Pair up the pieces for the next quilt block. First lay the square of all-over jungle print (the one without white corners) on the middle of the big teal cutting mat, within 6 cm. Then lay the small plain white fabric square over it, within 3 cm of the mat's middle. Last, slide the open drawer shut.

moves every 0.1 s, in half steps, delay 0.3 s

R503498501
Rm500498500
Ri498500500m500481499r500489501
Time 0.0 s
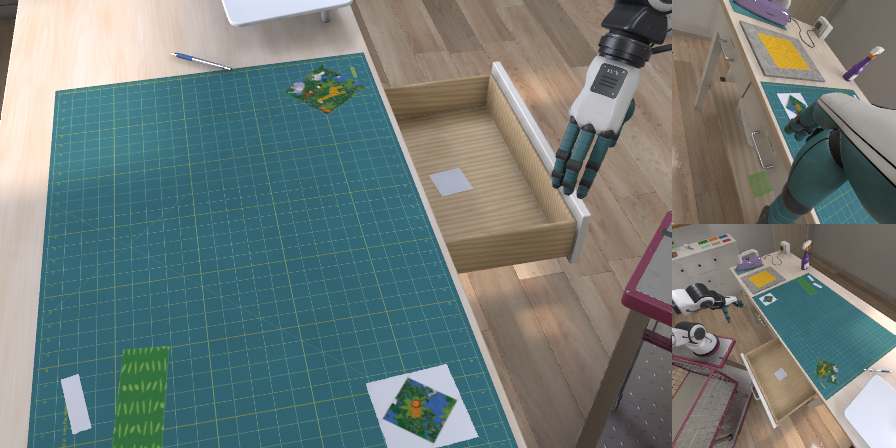C546 R585683455500600500444500417096t515488623i521606624m504606625r487607622e686621513

Ri496500500m500456485r500458494
Ri495500500m502446462r502437467
R504496500m502460457r503451448
Ri498500500m502484470r502480459
Rr501497480
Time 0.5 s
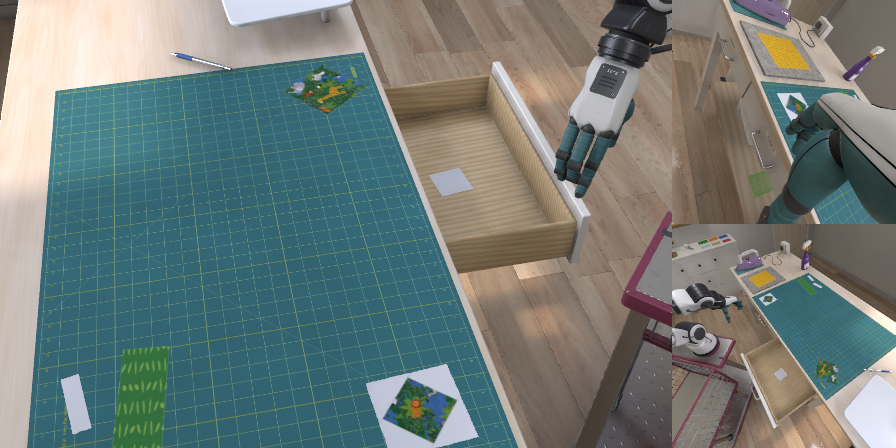C546 R585683455500600500444500417085t515488623i518605624m504571616r487575619e686621513

Rm500499494r500499493
Rm500500496r500500495
R498498505500502500500t500501500m500500497
R490498514500506500500i500499500
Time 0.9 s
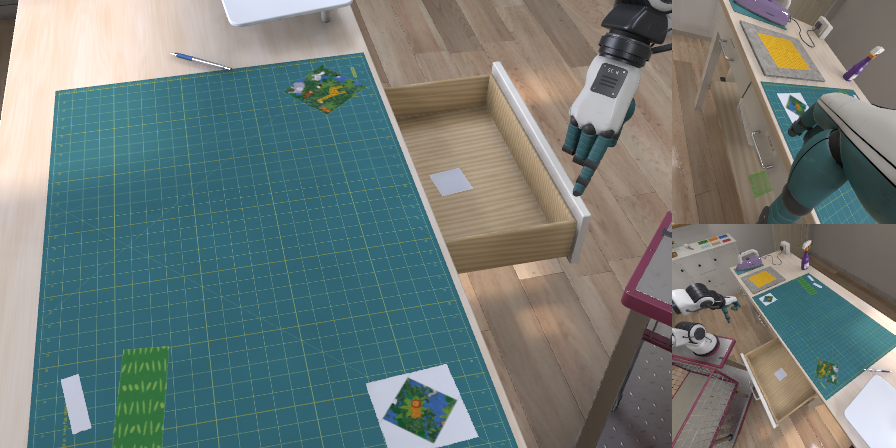C546 R585683455500600500444500417072t515488623i515605624m506544578r490540570e686621513

R483498528500510500500t500505502i500494502m500500499r500500499
R474496540500516500500t500503501i500497501
R464496547501520502500
R454498560501524502500t500501500i500499500
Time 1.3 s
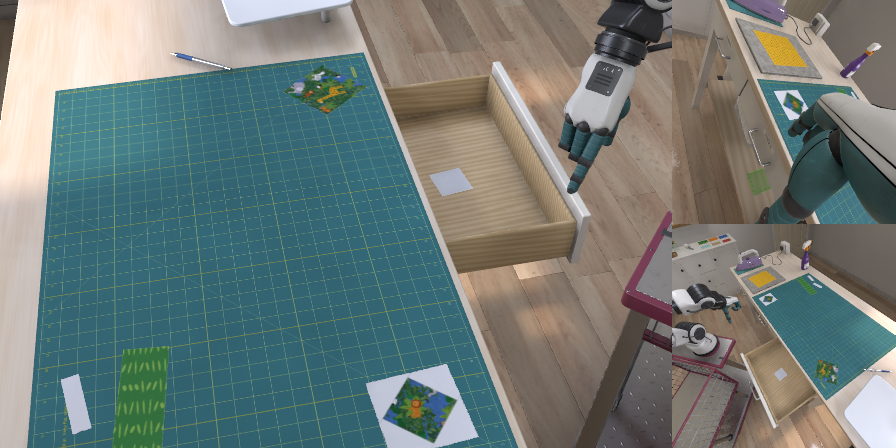C546 R583683457500600500441500419070t515489623i515604624m506544574r490540566e686621513

R449498568500528500500t500504501i500498500
R445500576500530500500t500511502i500492502m500500498r500500498
R444502579501530502500t500504501i500501500m500499500r500501500
R442502579501532502500t500516502i500489502m500500499r500500499
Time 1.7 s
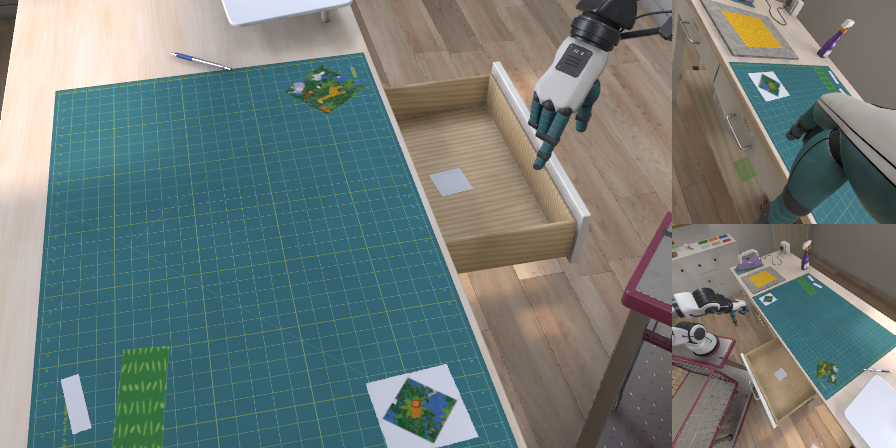C546 R574683468500600500429500429064t515493624i515598626m506544574r490540566e684618510

R443502575503532501500t500499499i500504498m500500501r500500501
R441502576503532501500
R439502576503532501500t500494498i500506498r500500501
R439504576501532502500t500500499i500498499
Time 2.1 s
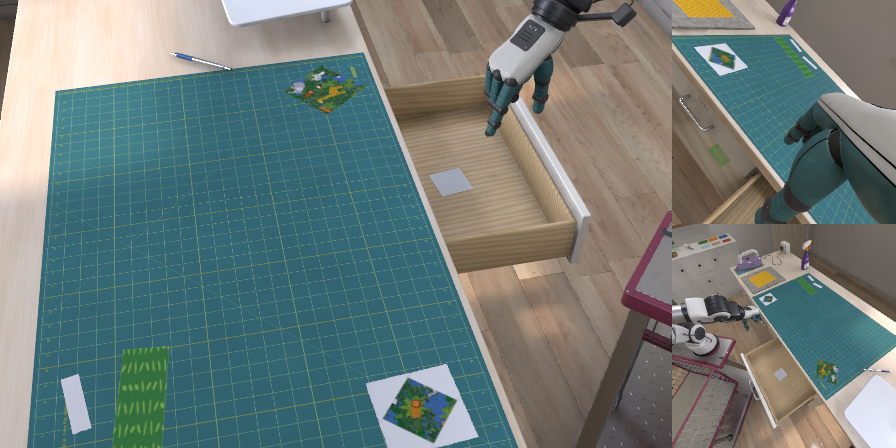C546 R561684484500600499415500447047t515505626i516590628m506543573r490540565e677613507

R439504576501532502500t500503500
R441504577501532502500t500504500i500496500
R443506575503532501500t500504500i500495500
R439512576503532501500t500501500i500497500
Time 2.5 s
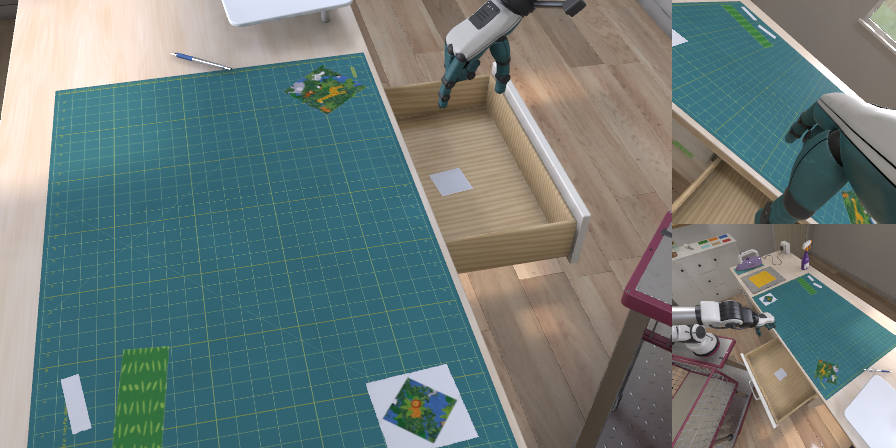C546 R547686501500600499405500469053t515501625i516593626m506544574r490540566e666609503

R436514575503532501500t500512500i500486500m500500499r500500499
R437514577501532502500t500504500i500496500m500500501r500500501
R437514573501532502500t500503500i500498500m500500501r500500501
R439518572501532502500t500501500i500496500m500500501r501500500
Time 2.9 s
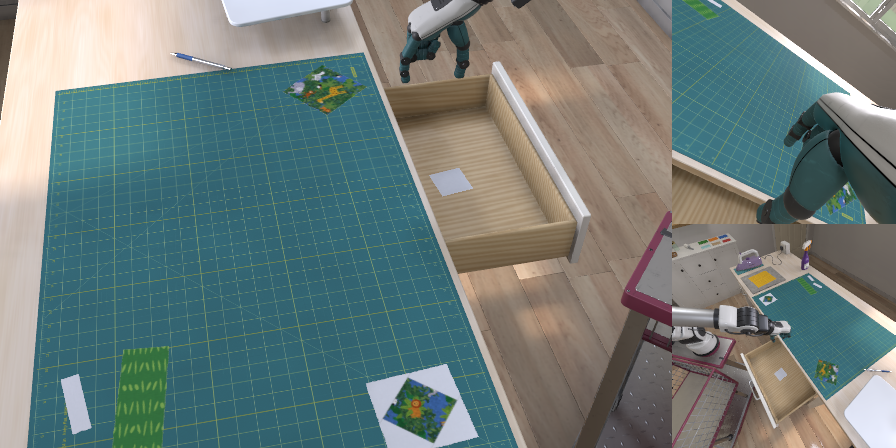C546 R534688517500600500400500491047t515504625i516588625m506544574r490540566e653608503

R439522570503532501500t500511499i500485499m500500498r500500498
R439526570502532499500t500503500i500498500m501500500r500500499e424530514
R439528570502532499500t500501500i500499500m500500501e430540529
R441532571501532502500t500499500i500503500m500500501r500500501e435550537
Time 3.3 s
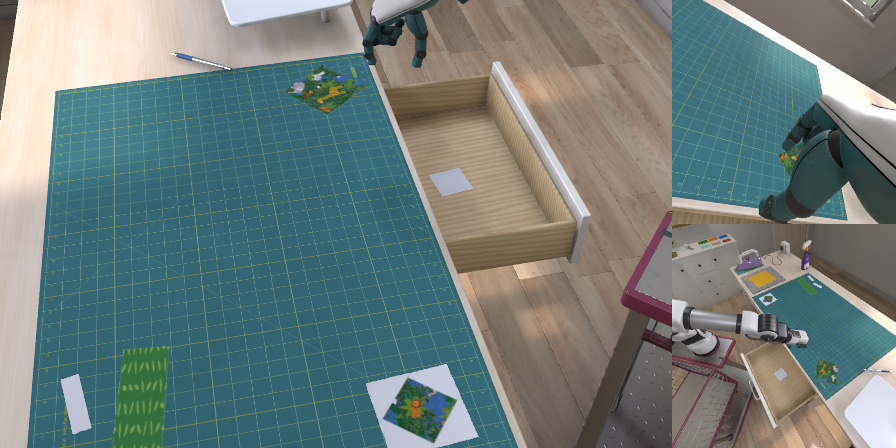C546 R520692533500600499401500515036t515511625i516580626m506544574r490540566e637611505

R445536570501532502500t500502500i500496500e438556540
R445544570503534501500t500509499i500489499m500500498r500500499e437564543
R450548561503532501500t500506499i500495499m500500499r499500500e441566537
R455554555501530502500t501517497i502486497m500500498r500500498e442566532
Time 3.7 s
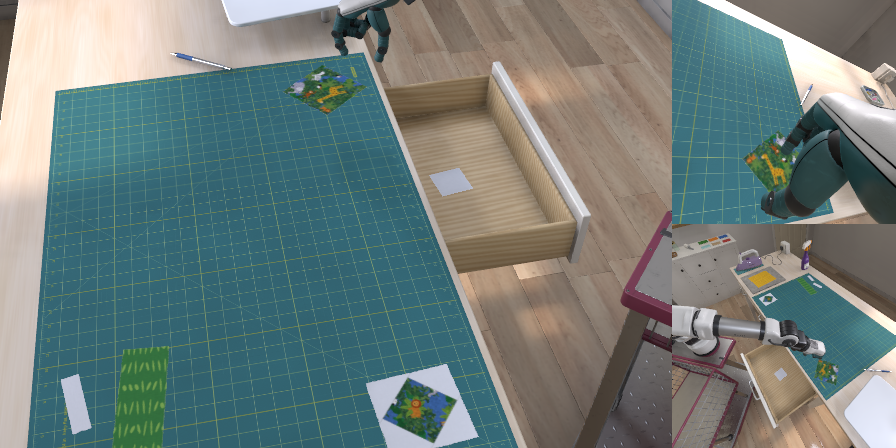C546 R507699548500600499407500537030t515515625i515576625m506543575r490540566e623619510

R466552540501524502500t500500501i500504501m500500501r500500501e451556523
R476548528502520499500e461548517
R485540516502516499500i498508501e471536513
R490532508501512502500i499502500e479526508
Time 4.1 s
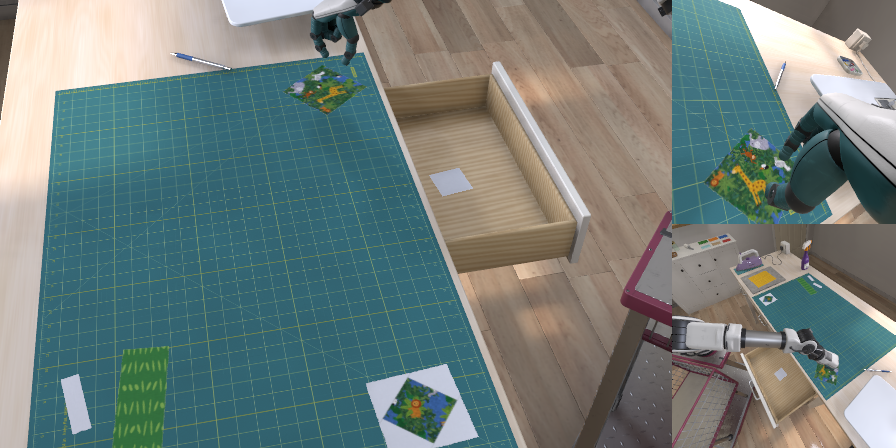C546 R497710561500600499418500557011t516527623i517564624m506543573r490540565e611633519

R497518503501508502500e489514504
hold
hold
hold
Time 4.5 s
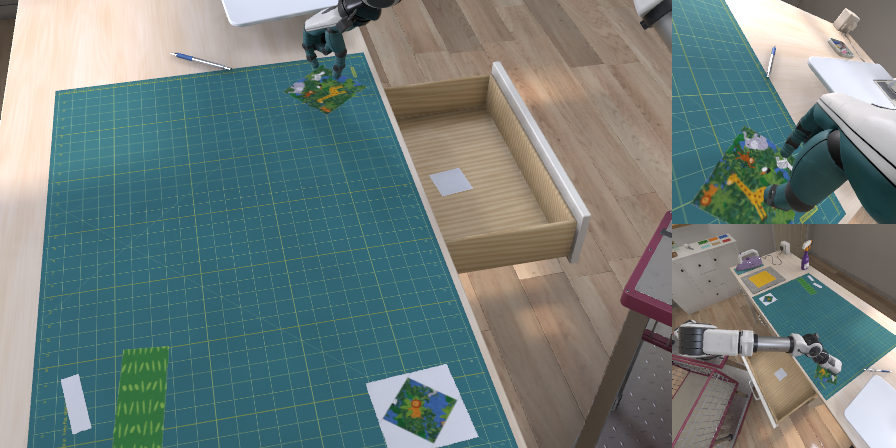C546 R493718564500600500425500566022t515521625i515572625m506543574r490540566e605640521

hold
hold
R504496500
R504494500
R504494500
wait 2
R503498501
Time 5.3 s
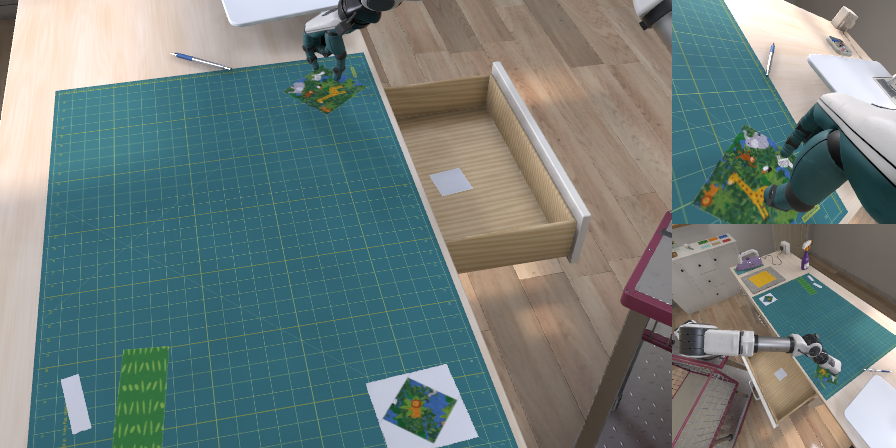C546 R493719564500600500425500566022t515521625i515572625m506543574r490540566e605640521

R503506501
R501514504e496518512
R501520502e497524516
R501522502e497522516
R503520501e497522514
